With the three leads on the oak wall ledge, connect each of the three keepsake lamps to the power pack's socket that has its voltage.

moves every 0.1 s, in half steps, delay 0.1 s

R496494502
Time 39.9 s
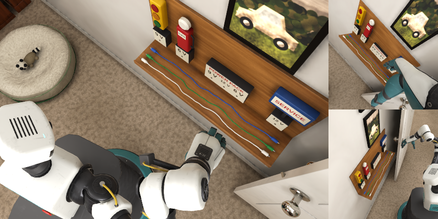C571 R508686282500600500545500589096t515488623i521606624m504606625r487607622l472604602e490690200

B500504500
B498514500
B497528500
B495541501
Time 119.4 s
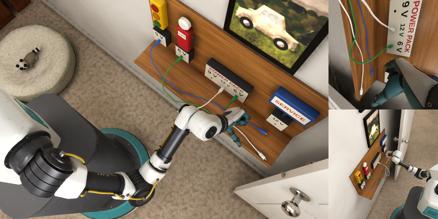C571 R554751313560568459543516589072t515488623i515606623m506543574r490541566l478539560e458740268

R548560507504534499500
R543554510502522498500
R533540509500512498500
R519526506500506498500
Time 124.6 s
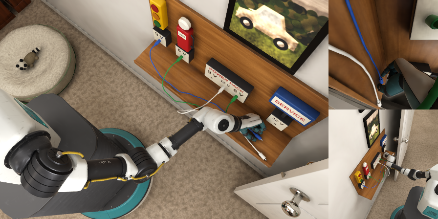C571 R570773314551569449570500571009t514530625i515565626m506543574r490541566l479539560e460738282

Rt501505500i501495500
Rt501505500i501494500
Rt501505500
R497498497t500505500i501493500
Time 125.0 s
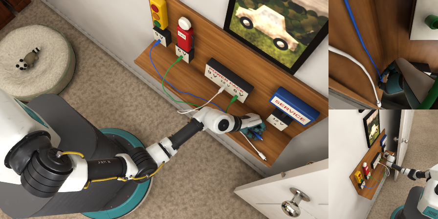C571 R570772314551569450570500571002t515535625i515561626m506543574r490541566l479539560e460738282

R497496497t500501499i500495499
R497492497t500504498i501493498m500500499r500500499l500500499
R495484497m500500497r500500497l500500497
R491476494500500498500t501508498i501494498
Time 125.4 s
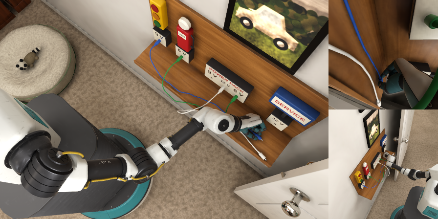C571 R570772313551569449570500571001t515535624i516559626m506543573r490541565l478539559e460738281

R482476482505500495500t501507499m500500497r500500497
R470480469510498492500m500500497r500500497l501501498
R462486457513496489500
R457494454513494487500
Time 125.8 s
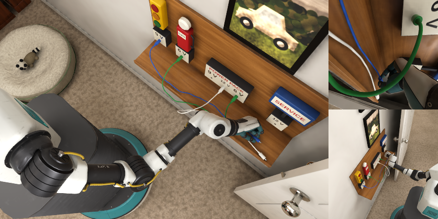C571 R565768308555570454569492572001t515535625i516559626m506544570r490540562l479540556e455742271

R460500458513494487500
R467504466513496489500
R478506479510496492500
R490508492506498493500
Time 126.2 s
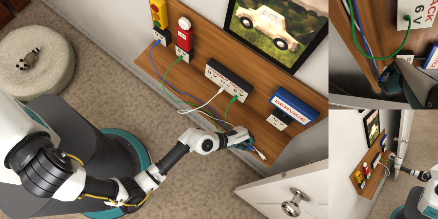C571 R559769302562569461566482573001t515535625i516559626m506544569r490540561l479540555e450744258

hold
hold
hold
R498498500
hold
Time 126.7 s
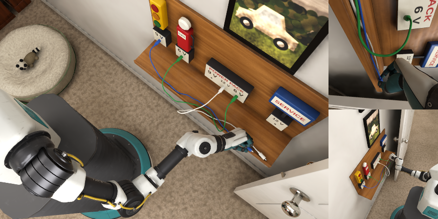C571 R559770301564568463565479573001t515535625i516559626m506544569r490540561l479540555e448744255

R498498502t500506498i500496499m500500499r500501500
R498502502t500505498
R500502502m500500501l500500501
R500502500t500504499r500500501
R498502502i501496499l500499501
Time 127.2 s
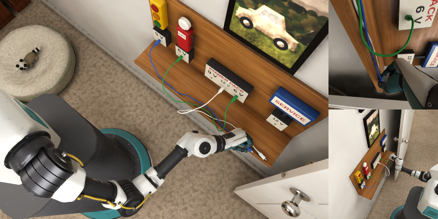C571 R559771301564568463565479573001t515536624i516559626m506544569r490541561l479540556e448744256

R498504502m500500501r500499501l500499501
Rt501504499m500500501r500500501
hold
Rm500500501r500500501l500500501
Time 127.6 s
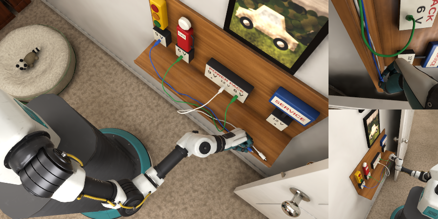C571 R559772301564568463565479573001t514536625i516560626m506544571r490541563l478539557e448744256

Ri500496499
hold
Rt503505499i501494499m500500501
R498498500t503509498i502490497m500500499r500500499l501500499
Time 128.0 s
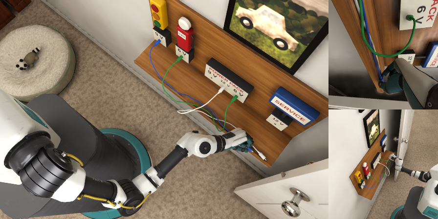C571 R559772301564568463565479573001t514536624i515560626m506544571r490541564l478539558e448744256

R498494500t503513496i502486495m500500497r500500497l501501498
R498490500t503513496i502486495
R496482499t502512496i502488496m500500497r500500497l501501498
R494466501500496500500t501508498i501492498m500500497r500500497l500500498
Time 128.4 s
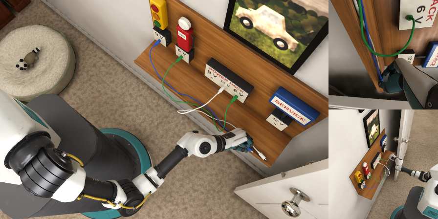C571 R559771301563568463565479573000t515536625i516559626m506544569r490541561l479540556e448744255

R490452500498492500500t501507498i501494498m500500497r500501498l500500498
R480436506490476500500i501493498
R471426512484462500500r499501500
R464420516480452500500
